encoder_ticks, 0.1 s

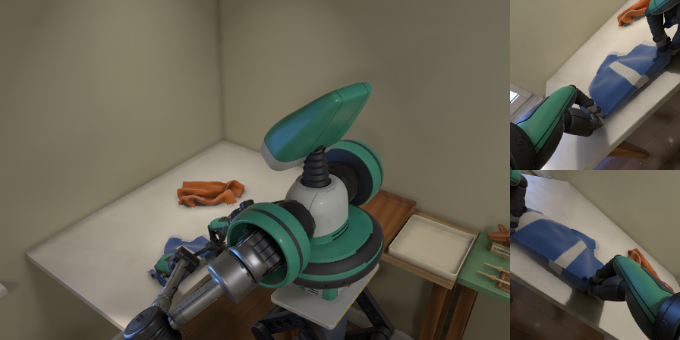R joints 34 36 -63 121 4 -78 66, 429 -42 27, 10 5 -99, 99 8 11, 0, tips 14 41 126, 26 50 126, 2 50 126, -10 43 56, -22 42 50. L joints 43 66 -70 127 18 -53 65, 427 163 26, 9 -6 -99, -97 21 -10, 0, tips 17 -37 125, 24 -50 125, 9 -50 126, -10 -43 56, -22 -42 51. Torso joints 275. Base. Camera -424 848 1072, 52 -68 -51, -79 -61 0
2433,2461,1332,3424,2096,1164,2796,0,14,41,126,26,50,126,2,50,126,-10,43,56,-22,42,50,2534,2799,1247,3493,2256,1448,2789,0,17,-37,125,24,-50,125,9,-50,126,-10,-43,56,-22,-42,51,275,0,0,2048

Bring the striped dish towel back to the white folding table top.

2434,2462,1333,3426,2099,1164,2795,0,17,64,117,21,40,122,5,39,121,-11,43,56,-21,41,51,2536,2801,1249,3494,2260,1447,2786,0,17,-57,117,21,-40,121,6,-40,120,-10,-43,56,-21,-42,51,275,0,0,2048
